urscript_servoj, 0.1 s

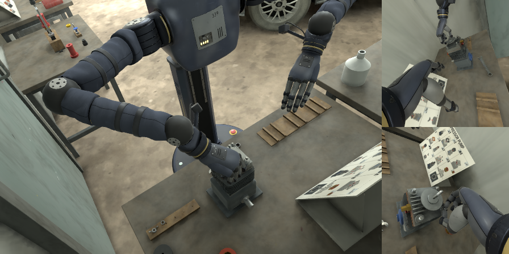R joints 104 64 -114 109 94 -40 -2, 524 -235 202, 0 1 -100, 71 71 0, 2, tips 19 34 106, 19 57 109, 6 45 70, -10 41 62, -22 41 56. L joints 85 57 -87 126 83 -43 9, 440 75 248, 3 -19 -98, -47 87 -18, 96, tips 15 14 122, 21 -109 123, 4 -109 124, -13 -109 121, -28 -107 100. Torso joints 693. Base. Camera 896 -456 894, -63 25 -74, 52 84 -16
servoj([1.8102, 1.1199, -1.9830, 1.9042, 1.6367, -0.7043, -0.0406]) # right
rq_move(251) # right
set_thumb([0.019, 0.034, 0.106]) # right
set_index([0.019, 0.057, 0.109]) # right
set_middle([0.006, 0.045, 0.070]) # right
set_ring([-0.010, 0.041, 0.062]) # right
set_little([-0.022, 0.041, 0.056]) # right
servoj([1.4776, 0.9928, -1.5125, 2.1934, 1.4538, -0.7573, 0.1636]) # left
rq_move(0) # left
set_thumb([0.015, 0.014, 0.122]) # left
set_index([0.021, -0.109, 0.123]) # left
set_middle([0.004, -0.109, 0.124]) # left
set_ring([-0.013, -0.109, 0.121]) # left
set_little([-0.028, -0.107, 0.100]) # left
set_torso([0.693])
set_base([0.000, 0.000, 0.0000])

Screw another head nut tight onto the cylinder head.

servoj([1.8102, 1.1201, -1.9840, 1.9062, 1.6337, -0.7036, -0.0375]) # right
rq_move(241) # right
set_thumb([0.021, 0.032, 0.106]) # right
set_index([0.018, 0.062, 0.108]) # right
set_middle([0.006, 0.044, 0.070]) # right
set_little([-0.021, 0.041, 0.056]) # right
set_thumb([0.015, 0.015, 0.122]) # left
set_index([0.021, -0.108, 0.123]) # left
set_ring([-0.013, -0.110, 0.121]) # left
set_little([-0.028, -0.107, 0.099]) # left
set_base([0.000, 0.000, -0.0003])
